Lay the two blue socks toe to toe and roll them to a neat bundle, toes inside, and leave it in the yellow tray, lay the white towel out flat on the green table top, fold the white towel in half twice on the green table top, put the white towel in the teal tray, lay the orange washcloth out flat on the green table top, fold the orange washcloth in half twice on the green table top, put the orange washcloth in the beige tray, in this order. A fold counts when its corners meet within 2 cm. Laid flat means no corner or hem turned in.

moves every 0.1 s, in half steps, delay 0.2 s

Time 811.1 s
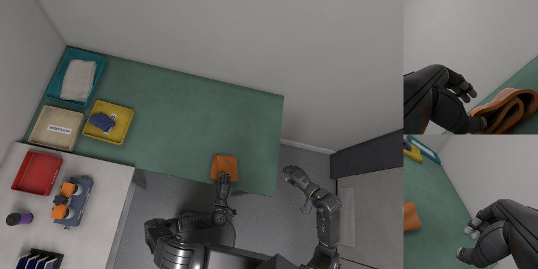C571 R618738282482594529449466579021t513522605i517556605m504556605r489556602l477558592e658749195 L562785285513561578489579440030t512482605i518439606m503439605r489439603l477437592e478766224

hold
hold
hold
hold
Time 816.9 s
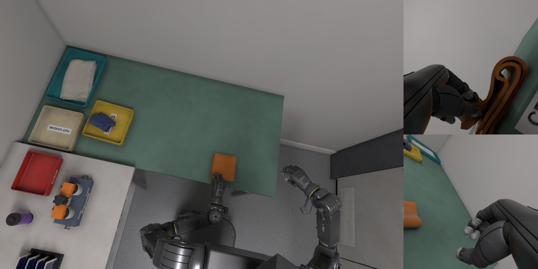C571 R618738282482594529449466579021t513522605i517556605m504556605r489556602l477558592e658749195 L553788287492559580463573443000t511466606i520458606m503455606r489462602l477460592e475765218

L501494502t502511499i499488500m500489499r499482501l500483500
L499496498t503513498i499484500m500489499r500488500
L496498493t502513498i499489499r501492499
L491498487t500506499i499496499m500497500l501496499
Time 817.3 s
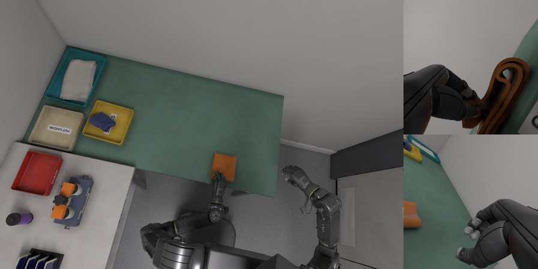C571 R618738282482594529449466579021t513522605i517556605m504556605r489556602l477558592e658749195 L554788288492559580462573443004t511468605i519453606m503450605r488451603l476450593e475765219

L487500482t500501500
L486500478i500501500
L483502475m500501500
L485500473
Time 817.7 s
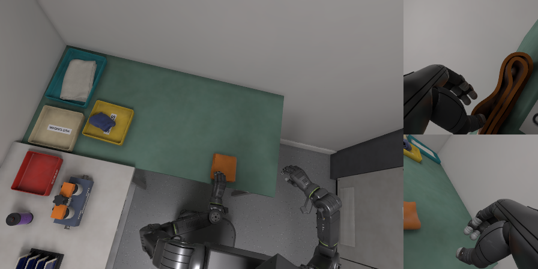C571 R618738282482594529449466579021t513522605i517556605m504556605r489556602l477558592e658749195 L553787286492559580463573443024t513479604i518443605m503443605r489443602l477442592e474765218

L487498472500500497500
L488498474501500492500
L490496477500500484500
L493494477499500480500
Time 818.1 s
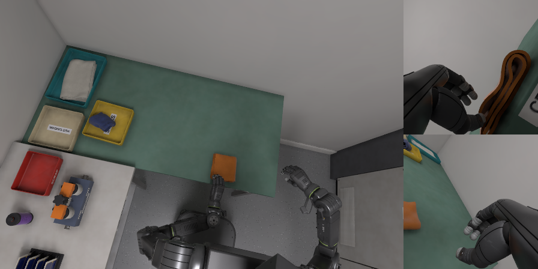C571 R618738282482594529449466579021t513522605i517556605m504556605r489556602l477558592e658749195 L551788282492559580463573443022t513478604i518443605m503444605r489443602l477441591e472764215

L495492475498500476500e489496478
L495488475498500476500
L496486477498500476500e494498468
L497488484498500483500
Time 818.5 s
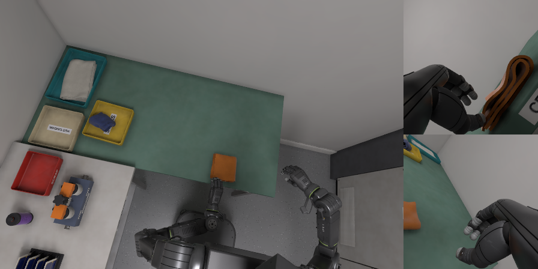C571 R618738282482594529449466579021t513522605i517556605m504556605r489556602l477558592e658749195 L550787279498560580470576442022t513478604i518443605m503444605r489443602l477441591e470764213

hold
hold
hold
hold
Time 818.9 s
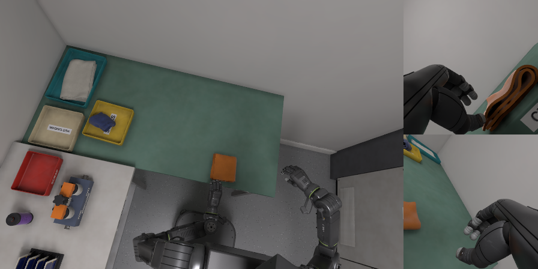C571 R618738282482594529449466579021t513522605i517556605m504556605r489556602l477558592e658749195 L549785276504561579478578441022t513478604i518443605m503444605r489443602l477441591e469763209

L503500495500500497500t500507500i500494500m500493500r500493500l500493500
L506500492496500495500t500512500i500488500m500488500r500488500l500490500
L509502492495500494500t500517500i500484500m500483500r500484500l500486500
L509502492493500492500t500518500i500482500m500482500r500484500l500486499
L508502493493500492500t500518500i500482500m500482500r500483500l500486497
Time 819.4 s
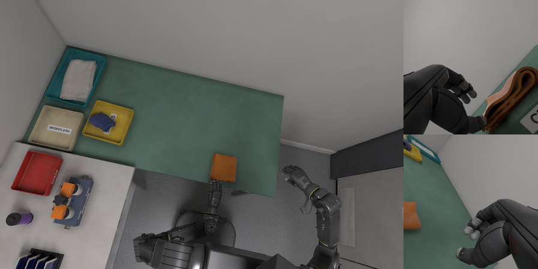C571 R618738282482594529449466579021t513522605i517556605m504556605r489556602l477558592e658749195 L550785275505562579479578441033t513483604i518438605m503438605r489437602l477436592e469763209

L506504495493500492500t500513500i500488500r500489500l500491497
L505506496493498492500r500493500l500493497
L502508499493498492500r500497500
L503510503495498494500
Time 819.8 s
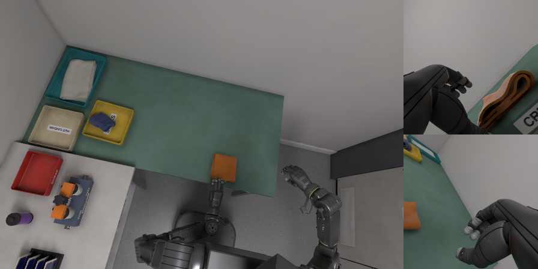C571 R618738282482594529449466579021t513522605i517556605m504556605r489556602l477558592e658749195 L551786275508564576482576438077t513505604i518415605m503416605r489417602l477418589e470764208

L501516507495498494500
L503522513495498494500
L503528516495498494500
L502530517495498494500
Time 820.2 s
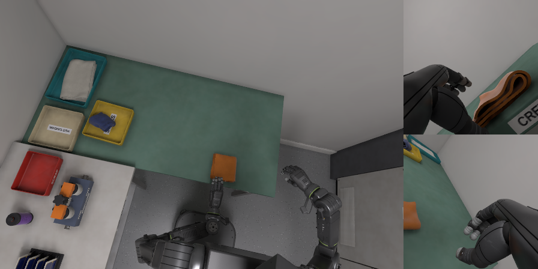C571 R618738282482594529449466579021t513522605i517556605m504556605r489556602l477558592e658749195 L552787275509566574485575435080t513507604i518414605m503414605r489414602l477415587e471764208

L500532513
L499532508497500497500
L500532503
L500528500499500498500
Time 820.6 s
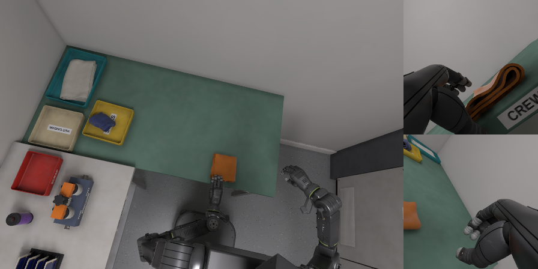C571 R618738282482594529449466579021t513522605i517556605m504556605r489556602l477558592e658749195 L553792278510568573488573433080t513507604i518414605m503414605r489414602l477415587e473765209

L499522498
L497514500
hold
L493502501
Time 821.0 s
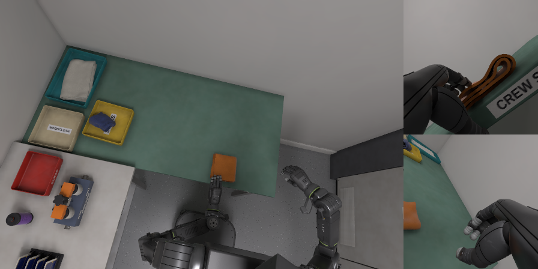C571 R618738282482594529449466579021t513522605i517556605m504556605r489556602l477558592e658749195 L553797278511568572489573432080t513507604i518414605m503414605r489414602l477415587e474766209

L491500502
L489498502
L489498502
L487498503
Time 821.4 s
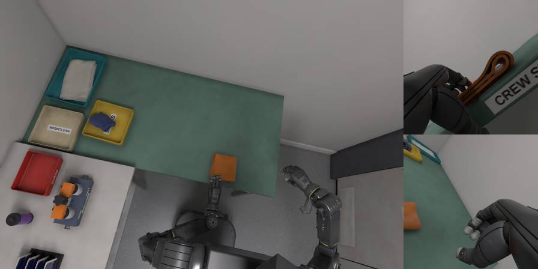C571 R618738282482594529449466579021t513522605i517556605m504556605r489556602l477558592e658749195 L552798279511569572489573432080t513507604i518414605m503414605r489414602l477415587e474765209

L485500505
L489500502
hold
hold
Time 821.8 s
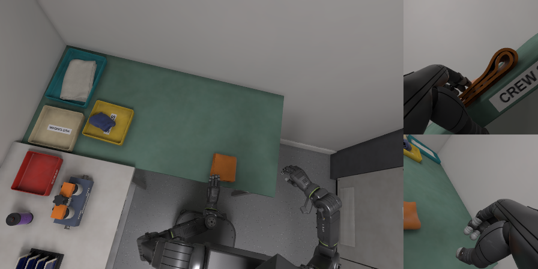C571 R618738282482594529449466579021t513522605i517556605m504556605r489556602l477558592e658749195 L550798279511569572489573432080t513507604i518414605m503414605r489414602l477415587e473765210

hold
L499492498
L499484498
L499480498
L499478498
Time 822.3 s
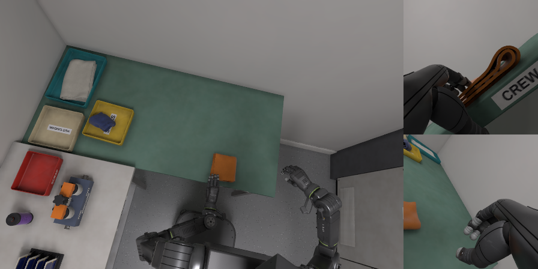C571 R618738282482594529449466579021t513522605i517556605m504556605r489556602l477558592e658749195 L550798280511569572489573432080t513507604i518414605m503414605r489414602l477415587e472765210

L502478499
L504478499
L511480498
L516480497
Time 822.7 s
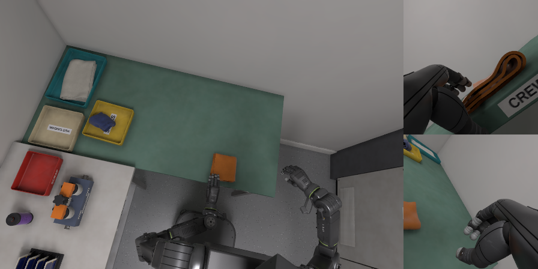C571 R618738282482594529449466579021t513522605i517556605m504556605r489556602l477558592e658749195 L550795279511569572489573432080t513507604i518414605m503414605r489414602l477415587e471764209

L520480496
L522482495
L516488494
L510492497
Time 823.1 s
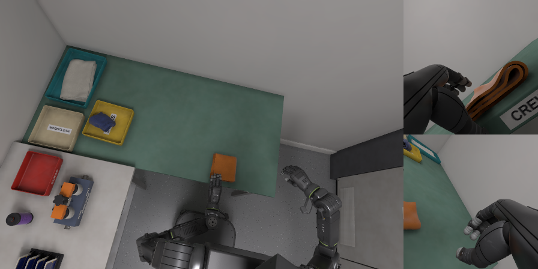C571 R618738282482594529449466579021t513522605i517556605m504556605r489556602l477558592e658749195 L552792279511569572489573432080t513507604i518414605m503414605r489414602l477415587e473765209

L503496497
hold
hold
hold
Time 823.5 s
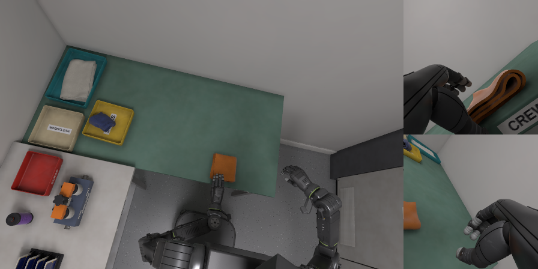C571 R618738282482594529449466579021t513522605i517556605m504556605r489556602l477558592e658749195 L554790279511569572489573432080t513507604i518414605m503414605r489414602l477415587e475766209

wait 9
L494506502497500500500
L491510508496500501500
L488514510493500501500
L486516512491500502500
L484516512491500502500
L485516510493500501500
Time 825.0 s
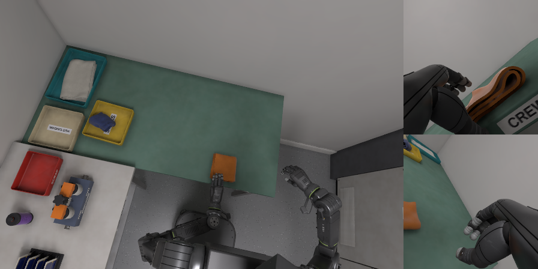C571 R618738282482594529449466579021t513522605i517556605m504556605r489556602l477558592e658749195 L553791280511570571489571431080t513507604i518414605m503414605r489414602l477415587e474765209

L489520509494500500500e495498512
L494522508
L498526507
L498526504500500500500
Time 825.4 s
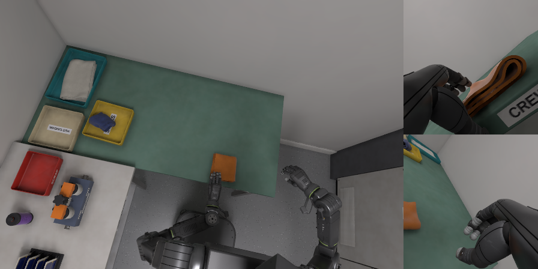C571 R618738282482594529449466579021t513522605i517556605m504556605r489556602l477558592e658749195 L551794282510573567488568428080t513507604i518414605m503414605r489414602l477415587e473765210

L497522497506500500500
L495514488510502499500
L494510484514502498500
L492508481516504497500
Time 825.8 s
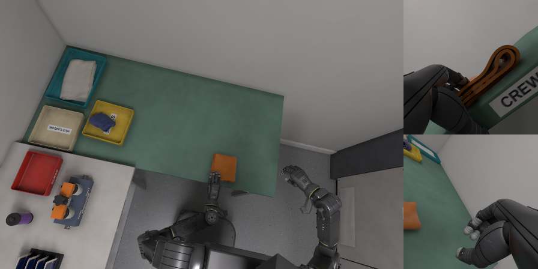C571 R618738282482594529449466579021t513522605i517556605m504556605r489556602l477558592e658749195 L551799283510573568488568428080t513507604i518414605m503414605r489414602l477415587e473765211

L492508481516504497500
L493508480516504497500
L494508481516502497500i500501500m501501500
L494508481517502496500
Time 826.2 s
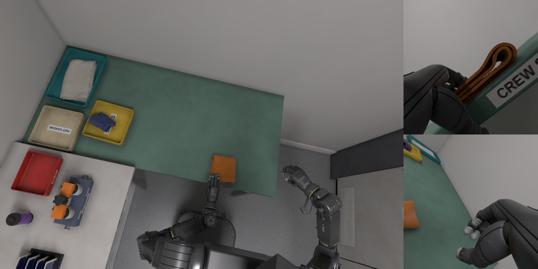C571 R618738282482594529449466579021t513522605i517556605m504556605r489556602l477558592e658749195 L550800280512567573488574434081t513507604i518414605m503414605r489414602l477415587e473765211

L493506482519504497500i500502500
L494506484520504496500
L493506485520504496500m500502501
L495506485520504496500e509502495
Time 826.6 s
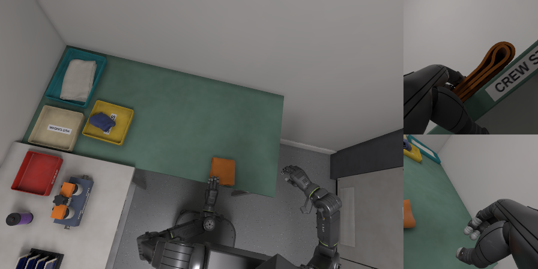C571 R618738282482594529449466579021t513522605i517556605m504556605r489556602l477558592e658749195 L550801278515560579489580441081t513507604i518414605m504413605r489414602l477415587e472765210

L495506485520502496500
L497506484520502496500i499502501e515504487
L497506484520502496500
L497506484517504496500e514506485
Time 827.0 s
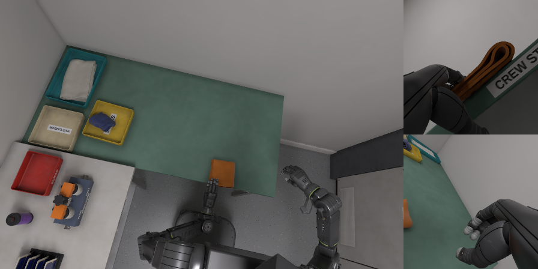C571 R618738282482594529449466579021t513522605i517556605m504556605r489556602l477558592e658748195 L549801276517550585489587451080t513507604i518414605m504414606r489414602l477415587e473765210

L497504487513504497500
hold
hold
Li501501500m499502499
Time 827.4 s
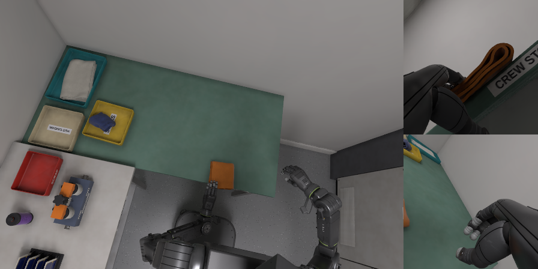C571 R618738282482594529449466579021t513522605i517556605m504556605r489556602l477558592e658749195 L549802273520541589491591460080t513507604i517415605m504414606r489414602l477415587e475766208

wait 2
Lm500501500
hold
L499494498
L500486500e498498489
L500480503
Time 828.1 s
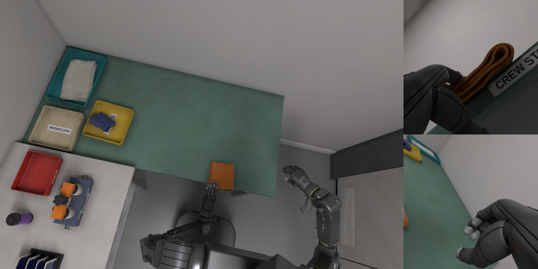C571 R618738282482594529449466579021t513522605i517556605m504556605r489556602l477558592e658749195 L549802273520540590491592461080t513507604i518415605m503415605r489414602l477415587e476766208

L500478506e499498480
L502484514i500499500m500499500
L503492521
L503504521
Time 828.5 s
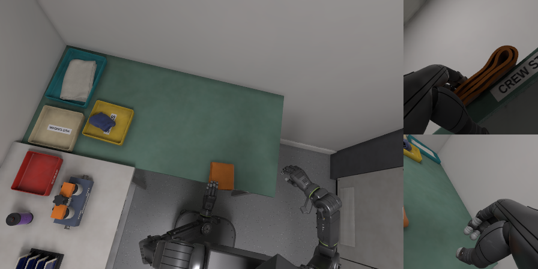C571 R618738282482594529449466579021t513522605i517556605m504556605r489556602l477558592e658749195 L549800274520540589491592461079t513507604i518415605m503416605r489414602l477415587e475766206

L502512514
L501518507
L500518503
L500514497502500499500
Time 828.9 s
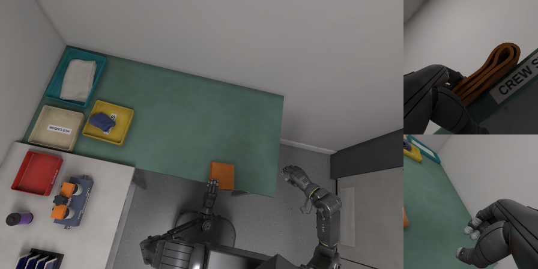C571 R618738282482594529449466579021t513522605i517556605m504556605r489556602l477558592e658749195 L549800277520540590491592462080t513507604i518414605m503415605r489414602l477415587e476766206

L499508493504500499500
L498504489e510502487
L495502485506500500500
L496502483504500499500e509502477
